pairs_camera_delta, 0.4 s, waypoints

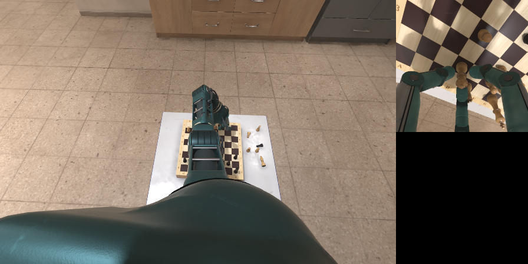R 87 -21 912, 0 51 86, -100 -5 3, 26, tips 0 -21 152, 19 11 152, -18 11 152. Camera 1264, 0 -51 -86

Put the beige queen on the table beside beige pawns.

position x=+0 y=+0 z=+0 grip=-13 thumb thumb_x=+0 thumb_y=+8 thumb_z=+0 index index_x=-6 index_y=-3 index_z=+0 middle middle_x=+6 middle_y=-3 middle_z=+0
